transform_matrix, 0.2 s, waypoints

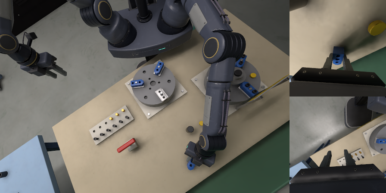R 301 -417 293, 0 1 -100, 0 100 1, 41. L 755 98 23, 40 -28 -87, 57 82 0, 30. Base. Camera 638 22 763, -31 -14 -94, 13 97 -19
right matrix: -1.000 0.001 -0.003 0.301 0.001 1.000 0.010 -0.417 0.003 0.010 -1.000 0.293; gripper: 0.041
left matrix: -0.713 0.574 0.401 0.755 0.500 0.819 -0.282 0.098 -0.491 0.000 -0.871 0.023; gripper: 0.030
base: 0.000 0.000 0.000

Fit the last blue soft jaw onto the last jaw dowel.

left matrix: -0.668 0.644 0.373 0.747 0.578 0.765 -0.284 0.096 -0.468 0.026 -0.883 0.054; gripper: 0.000
